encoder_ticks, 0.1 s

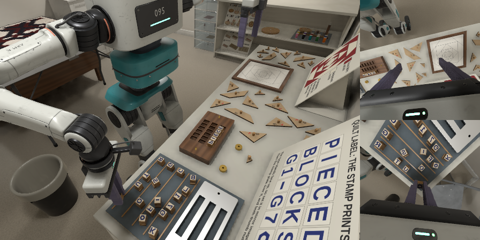R joints 69 86 -82 110 -95 78 -16, 364 -447 848, 0 0 -100, 64 -77 0, 18. L joints 106 78 -84 123 -75 106 -132, 339 340 1037, 0 0 -100, 0 100 0, 128. Torso joints 356. Base. Camera 691 -540 1387, -49 56 -67, 77 63 -4
2832,3032,1116,3299,961,2937,1871,18,3255,2930,1095,3447,1198,3257,545,128,356,0,0,2048

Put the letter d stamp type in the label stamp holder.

2848,3031,1136,3314,972,2971,1868,12,3255,2930,1095,3447,1198,3257,545,128,356,0,0,2048
